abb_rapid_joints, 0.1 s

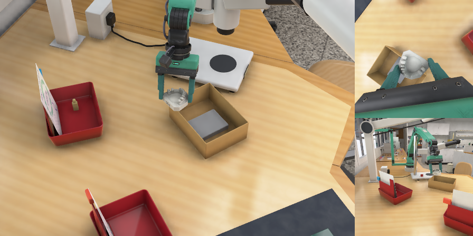R joints -12 37 77 46 0, 612 125 1043, 33 7 -94, 20 -98 0, 71. Camera 1513 496 2024, -62 -25 -74, -36 93 -1
MoveAbsJ [-11.5,37.0,77.4,45.6,0.1], vmax, fine, tool0;
g_MoveTo 70.9;

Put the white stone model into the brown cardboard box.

MoveAbsJ [-16.4,36.0,83.5,40.5,0.5], vmax, fine, tool0;
g_MoveTo 62.6;
